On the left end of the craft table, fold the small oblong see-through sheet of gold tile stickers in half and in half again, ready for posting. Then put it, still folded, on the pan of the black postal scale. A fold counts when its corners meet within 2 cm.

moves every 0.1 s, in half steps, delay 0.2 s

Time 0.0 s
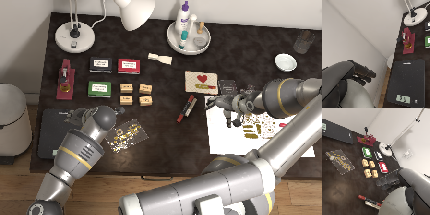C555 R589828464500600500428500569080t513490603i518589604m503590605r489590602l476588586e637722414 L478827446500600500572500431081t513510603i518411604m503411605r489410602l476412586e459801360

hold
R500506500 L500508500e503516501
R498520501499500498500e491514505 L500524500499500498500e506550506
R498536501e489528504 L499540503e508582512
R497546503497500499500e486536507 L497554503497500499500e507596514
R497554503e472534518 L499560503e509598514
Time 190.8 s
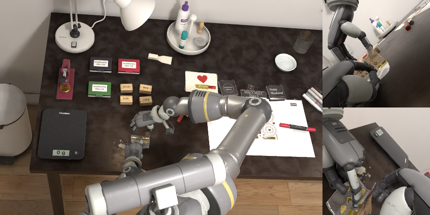C555 R529891482499600507400499497027t512519604i518560605m503560605r490560603l477562592e618811460 L526904467504589546494546411000t528434579i524409602m504466554r492468550l482468546e474871364

R502506489500498500500t500498500i500502500m500502500r500501500l500502500 L499518503513500500500i500501501e516516484
R502508489 L497520503511500500500t500504505e511512488
R501508491 L497518503507498502500t500505506i500499500e508508493
R500508494 Lt500506507
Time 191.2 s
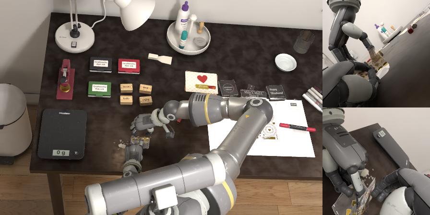C555 R529891479499600508400500496030t512518604i518561605m503561605r490561603l477563592e619811459 L526904468505584554494554416000t527432576i524410603m504466553r492468550l482468546e476873361

Li500498499
R499502498 Lt500507508
Lt500508508i500498499
hold
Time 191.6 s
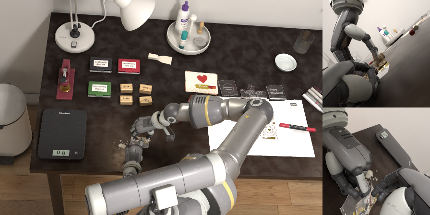C555 R529892478499600508400500496031t512517604i518561605m503562605r490561603l477564592e619811459 L526904468504583556495556418000t527432576i524410603m504466553r492468550l482468546e476874361

Lt500509509i501498499
R499502503 L497512499494500502500
R499502503503500501500t501499500 L497502497485500501500t500510510i500498499m501501502
R500502500t501499501 L499496490482498502500t500511510
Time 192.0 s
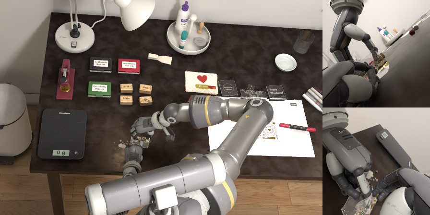C555 R529893477499600508400500496031t512517604i517561605m503562605r490561603l477564592e619811459 L526904468504584555494555417000t527432577i524409602m504466553r492468550l482468546e475873361

R501502497503500501500 L499496479484498503500t500510509i500498500m500500501
R501504497 L500498470490500501500t500508507i500498500m499500499
R501506497 L503502465494500500500
R499506496 L503502461494500502500t500506504i500501500m500500499
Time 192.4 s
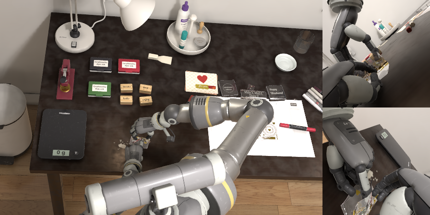C555 R529893477498599510400499496033t513516605i518562605m503562605r490561603l477564592e619811459 L526903464503589546495546411000t527438583i524406602m505467555r492468550l482468546e471871362

R499506496 L502502459494502502500t500505504i500502500
R501506497t500501499 L500498458494500500500t500501501e479500482
R501506497 L498494458492500501500
R501506497 L498484465490500501500t500498498
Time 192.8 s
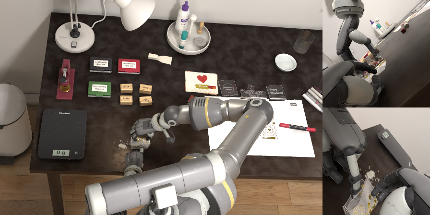C555 R529894476498599510400499496032t513517605i518562605m503562605r490561603l477564592e619812459 L526902455503591542494542409000t527441585i524408602m505467554r492468550l482468546e468872358

R500506500 L499474473485500501500t500495495
L498478482485500501500t500494495
R500504500 L499490492
hold
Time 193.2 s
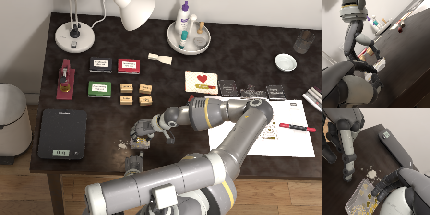C555 R529895476498599510400499496032t513517604i518562605m503562605r490561603l477564592e619812459 L526898448502594533494533406000t527437581i524408602m505467554r492468550l482468546e464869358

Lt500499499
Rt500500501
R501500502501496496500
R499498503500490487500
R499500504500484489500t499498500i500502500m500502500r500503500l500502500
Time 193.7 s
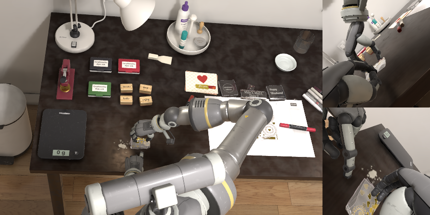C555 R530895476499599510400499496032t513517605i518562605m503562605r490561603l477564592e618812459 L526898448502594533494533406000t527435580i524408602m505467554r492468550l482468546e464869358

R501502504500476500500t500498500
R501504504498478511500
R503506503496488518500
R505506502497496520500
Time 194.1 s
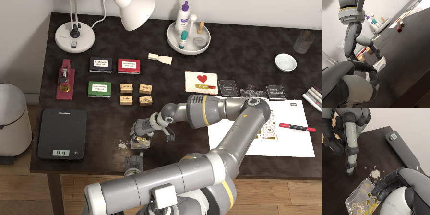C555 R530895477499600510402501480035t513515605i518563605m503563605r490564603l476565592e617812460 L526898448502594533494533406000t527435580i524408602m505467554r492468550l482468546e464869358

R505506502496498518500
R505508502495498521500t500500499
R504508501493500524500
R504510501497500520500
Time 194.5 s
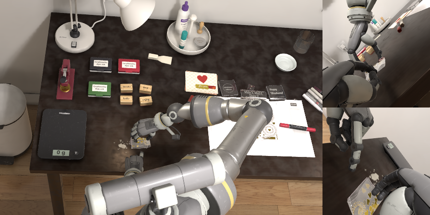C555 R530896477485599507403487478035t513515605i518563605m503564605r490564603l476566592e619813459 L526898448502594533494533406000t527435580i524408602m505467554r492468550l482468546e464869358

R501510502500500511500t500499500
hold
Rt500497501
Rt500496501
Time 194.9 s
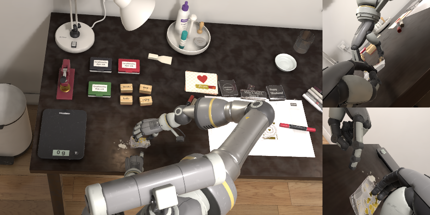C555 R531896478474596505405476479033t512518603i518564605m503564605r490564603l476566592e620813458 L526898448502594533494533406000t527435580i524408602m505467554r492468550l482468546e464869358

R497508499t500495502
hold
R497506499t501494502
R496502499499504496500
R496498499500508494500t501493501
R496494499501512491500
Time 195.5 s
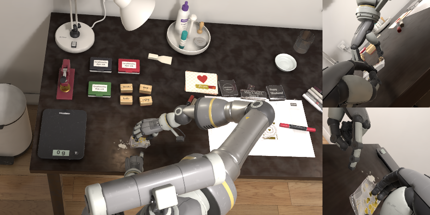C555 R530896478475597505405476479033t513518605i518564605m503564605r490564603l476566592e620812458 L526898448502594533494533406000t527435580i524408602m505467554r492468550l482468546e464869358

R496492499500516489500t500494500
R494488500502516489500
R494490502502514487500t500499500
R495492504500510487500t500504499r500498500l500499500
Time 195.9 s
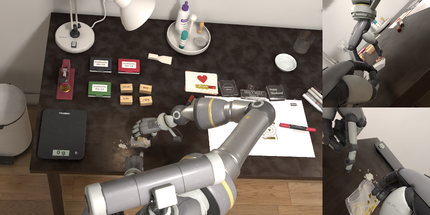C555 R530894478483598508402484489040t513511605i518564605m503564605r490564603l476566592e621811458 L526898448502594533494533406000t527435580i524408602m505467554r492468550l482468546e464869358

R497494503500508489500t500510499i500497500m500499500r500495500l500495500
Rt501514498i500495500m500498500
Rt501512498i500494499m500497499r500496500l501496500
Rt500506499m500497500r500496500l501496500
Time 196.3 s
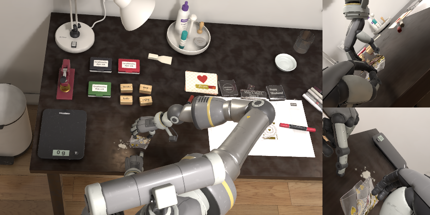C555 R529892479492599510400493496033t513517604i518562605m503563605r490561603l476563592e620811458 L526898448502594533494533406000t527435580i524408602m505467554r492468550l482468546e464869358

Rt499501500i500498500m500497500r500495500l500496500
Rt499497501l500496500
L496502501500502500500
Rm500499500r500498500l500498500 L486506509504510499500
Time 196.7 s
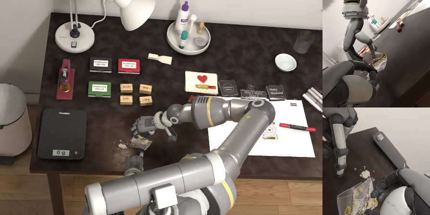C555 R529892479492599510400493496021t513524603i518557605m503559605r490555603l477557592e620811458 L526898448502594533494533406000t527435580i524408602m505467554r492468550l482468546e464869358

Rl500498500 L473510520508520499500
Rt500499500 L468512530508524499500
Rr500499500 L468514537508522499500e469468513
Rt500495500i500505500m500504500r500509500l501507500 L478512540509522497500
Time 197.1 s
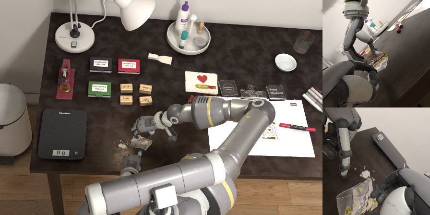C555 R529892479492599510400493496023t513522604i518557605m503558605r490553603l477555592e620811458 L521899452507593536482537409000t527435580i524408602m505467554r492468550l482468546e458866358

R500500500t500493501i500506501m500505501l501508500 L485510537508520497500
R500498500i500505500r500509499l500508500 L497510529504512499500
R500494500l499506499 L505510521
R500492500500502500500t500499500m500501500r500502500 L507514513
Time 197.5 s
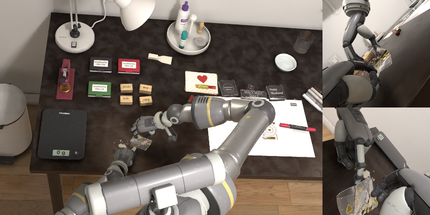C555 R529892479492599510400493496032t512517604i518562606m503562605r490561603l478561592e620811458 L518902460513591540471542414000t527435580i524408602m505467554r492468550l482468546e456860363

R500490500500506500500l500502500 L502518506
R500486500500512500500
R501484502499518498500 Li500501501
R501482502499524496500
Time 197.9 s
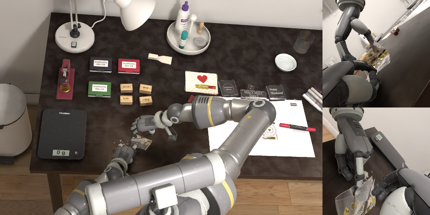C555 R529890479493599510400493501035t512515605i518563605m503564605r490564602l477566592e621810457 L519904462514591540471542414000t527433578i524407601m505467554r492468550l482468546e458861364

R501478502499528496500t500499500i500501500r500501500
R499476504499532498500 Lt500502502i499503501
R499478504499536498500m500501500l500501500
R499482503499536498500 Li499504501
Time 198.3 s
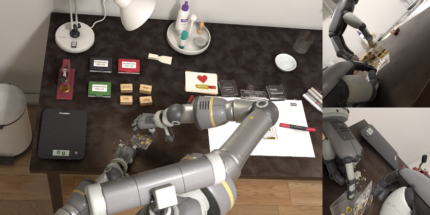C555 R530885479497599511402495521036t512515605i518564605m503564605r490564602l477566592e623809456 L519904462514590540471543414000t527433578i524406601m505467554r492468550l482468546e458861364

R499484504499536498500 Lt501502503
R499488504499534498500 Li500504502
R499492503499528498500 Lt501503503
R501496502499516498500
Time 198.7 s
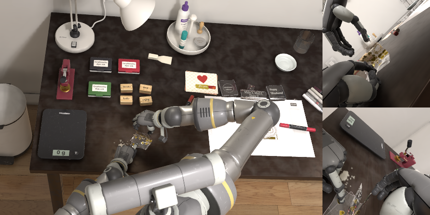C555 R530881480502599511412497547037t512515605i518564605m503565606r490565602l477566592e622809456 L519904462514590540471543414000t527434579i524407601m505467554r492468550l482468546e458861364

hold
Li500504501
hold
R497500503501500502500m500499500r500499500l500499500
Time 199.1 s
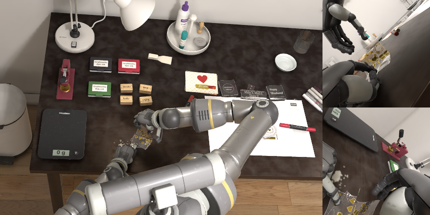C555 R530881480503599510415497553037t512515605i518564605m503565606r490565602l477566592e622809457 L519904462514590540471543414000t528434579i524407602m505467554r492468550l482468546e458861364

R484498508503498509500 Lt500503502i499504502
R472498516506496517500t500501500i500499500
R471502521509494525500
R478508523510494528500 Lt500502503
R490514520510494528500 Lt500502503i500505501
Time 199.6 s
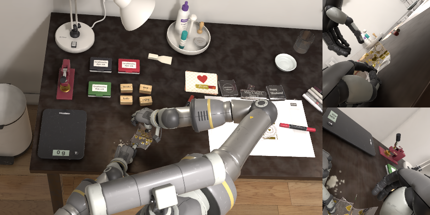C555 R525881483491599515415485551036t512515605i518563605m503564605r490564602l477566592e621810457 L519904462514590540471543414000t528435579i524407602m505467554r492468550l482468546e458861364

R503520520509496526500
R513518525507496521500
R520516531505496513500
R520518531
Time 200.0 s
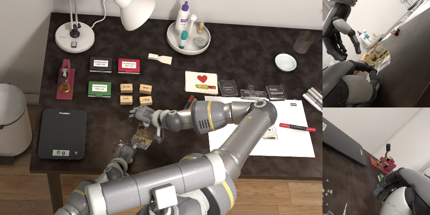C555 R524884488472594521418465546035t512515605i518563605m503564605r490564602l477566592e622811457 L519904462514590540471543414000t528435579i524408602m505467554r492468550l482468546e458861364

R518522528499500503500
R515526524
R511530519
R507530514
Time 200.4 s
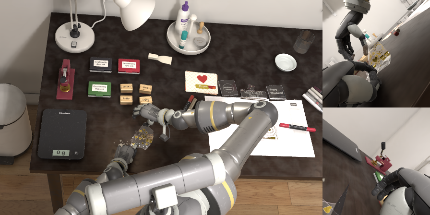C555 R528888494469593520419463545035t512515605i518563605m503564605r490564602l477566592e622811457 L519904462514590540471543414000t528435579i524408602m505467554r492468550l482468546e458861364

R506528511 Li499503501
R505524507
R503520503
hold
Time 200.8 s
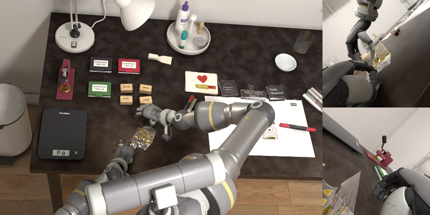C555 R530895497469593520419463545035t513516605i518563605m503564605r490564602l477566592e620814458 L519904462514590540471543414000t527435579i524408602m505467554r492468550l482468546e458861364

hold
R498508501t499496500 Li500503501
hold
Rt499494501 Lt500502502
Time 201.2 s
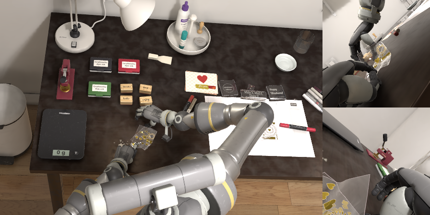C555 R530895497469593520419463545032t513519604i518563605m503564605r490564602l477566592e620814458 L519904462514590540471543414000t527435579i524408602m505467554r492468550l482468546e458861364

R496504501 L499504498i500503502
R496504499t499493501 L498500501
R497504499t499493501 L498498501
R497504499 L500498500500500500500i500503501
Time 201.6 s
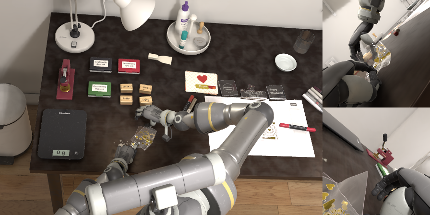C555 R530895497469593520419463545033t512518604i518563605m503564605r490564602l477566592e620814458 L519903462514591540471542414000t527436581i524408603m505467554r492468550l482468546e457861364

R495504498t499493501 L500498500t500499499
R492504496 Li500501500
R488504496t500493501 Lt500498498
R485506493 Lt500499499i500498499
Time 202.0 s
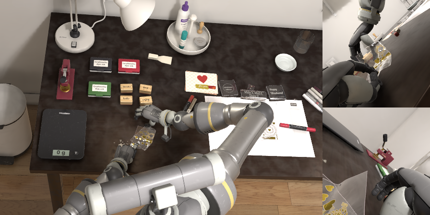C555 R529895497469593521419463545035t511516605i518563605m503564605r490564602l477566592e619814458 L519903462514590540471543414000t527436580i524411603m505467554r492468550l482468546e457861364

R484508491t503496500 Li500497499
R483508489500500500500t505498500
R483508489t508499501
R484508491t508499501e488502508
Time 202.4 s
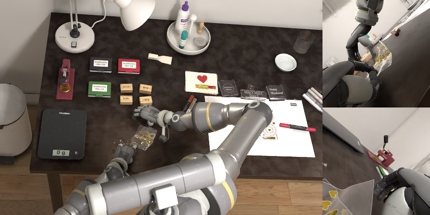C555 R526895496469593521419463545038t508513604i518563605m503564605r490564602l477566592e618815459 L519903462514591540471542414000t527435580i524408602m505467554r492468550l482468546e457861364

R488506491t509499501
Rt509499501
Rt508499500
Rt507499500
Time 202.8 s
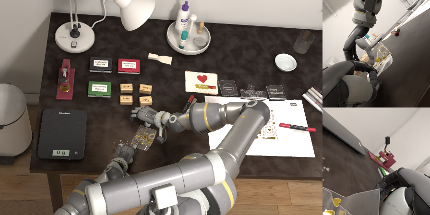C555 R525895495469593521419463545036t511515605i518563605m503564605r490564602l477566592e617815460 L519903462514591540471542414000t527435580i524408602m505467554r492468550l482468546e457861364

R497506497
hold
Li500500499
Rt502497501 L500508500
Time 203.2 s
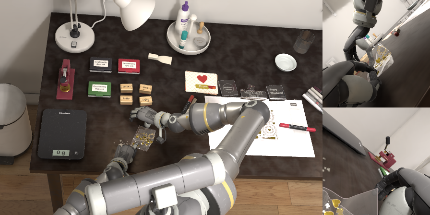C555 R525895495469593521419463545034t515516604i518563605m503564605r490564602l477566592e617815460 L519903462514590540471543414000t527435580i524408602m505467554r492468550l482468546e457861364

Rt501496501 L498514501
hold
R500504500t500496500 L500508500i500501501
R501496502t500496500
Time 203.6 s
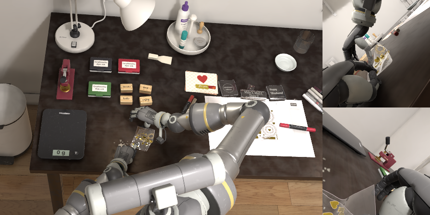C555 R524895495469593521419463545034t515516605i518563605m503564605r490564602l477566592e617815460 L519904462514590541471543415000t527434578i524407601m505467554r492468550l482468546e458861363

R499486504499500496500t499496500i500499500m500499500r500499500l500499500
R503478508497500492500t498499500 Lt500502502
R505476509495500487500t498502500 Li500503501
R509478507496498482500t498503500m500499500r500499500l500499500
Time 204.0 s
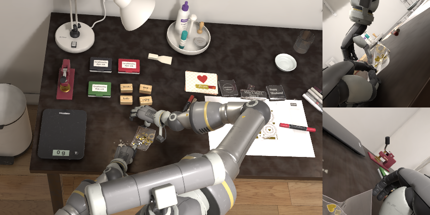C555 R525892495472594520418466545037t515513605i518563605m503563605r490563602l477565592e618813459 L519904462514590541471543415000t527433578i524406601m505467554r492468550l482468546e458862363

R516484503495498479500t499504499i500499500 Lt500502503i500503501
R524490496493498475500t499501500i500501501l500501500 Li500503501
R533504484493498473500t500501500i500501500r500498500l500498500 Lt500503503
R541520473489500470500t500505500i500498500m500498500 Li500503501
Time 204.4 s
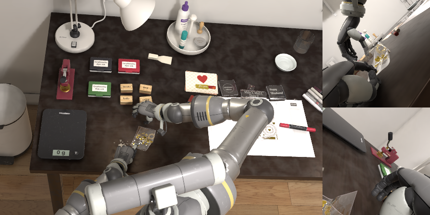C555 R530888495489598515413484546033t513516604i518563606m503562605r490562602l477565592e620810458 L519904462514590541471543415000t527434579i524407601m505467554r492468550l482468546e458862363

R532520476492500477500t500502500l500499500
R513508489t500504500i500497500l500499500 Li500504502
Rt500499500i500499500 Lt500503503
hold
